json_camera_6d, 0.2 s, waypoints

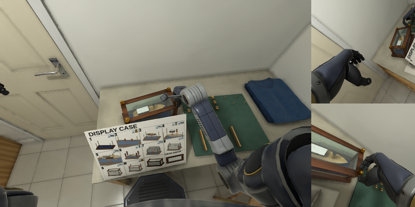R 110 -6 711, 0 55 83, -9 -83 55, 24, tips 14 27 125, 23 67 126, 6 67 125, -10 40 65, -21 39 59. L -458 0 379, 8 38 92, -36 87 -33, 66, tips 15 -6 125, 21 -87 125, 4 -87 125, -12 -88 122, -27 -89 109. Base. Head -9 56. Camera 1576, 0 -55 -83
{"right": {"position": [0.110, -0.006, 0.711], "rotation": [-0.996, 0.077, -0.048, -0.091, -0.829, 0.552], "gripper": 0.024, "thumb": [0.014, 0.027, 0.125], "index": [0.023, 0.067, 0.126], "middle": [0.006, 0.067, 0.125], "ring": [-0.010, 0.040, 0.065], "little": [-0.021, 0.039, 0.059]}, "left": {"position": [-0.458, 0.000, 0.379], "rotation": [0.930, 0.306, -0.203, -0.359, 0.874, -0.327], "gripper": 0.066, "thumb": [0.015, -0.006, 0.125], "index": [0.021, -0.087, 0.125], "middle": [0.004, -0.087, 0.125], "ring": [-0.012, -0.088, 0.122], "little": [-0.027, -0.089, 0.109]}, "base": [0.000, 0.000, 0.000], "head": [-0.149, 0.986]}

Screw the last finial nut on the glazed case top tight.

{"right": {"position": [0.110, -0.006, 0.711], "rotation": [-0.860, 0.423, -0.286, -0.511, -0.716, 0.475], "gripper": 0.025, "thumb": [0.014, 0.027, 0.125], "index": [0.023, 0.067, 0.126], "middle": [0.007, 0.067, 0.125], "ring": [-0.010, 0.040, 0.066], "little": [-0.021, 0.039, 0.059]}, "left": {"position": [-0.458, 0.000, 0.380], "rotation": [0.932, 0.300, -0.201, -0.353, 0.878, -0.324], "gripper": 0.066, "thumb": [0.015, -0.006, 0.125], "index": [0.021, -0.087, 0.125], "middle": [0.004, -0.087, 0.125], "ring": [-0.012, -0.088, 0.122], "little": [-0.027, -0.090, 0.109]}, "base": [0.000, 0.000, 0.001], "head": [-0.146, 0.982]}
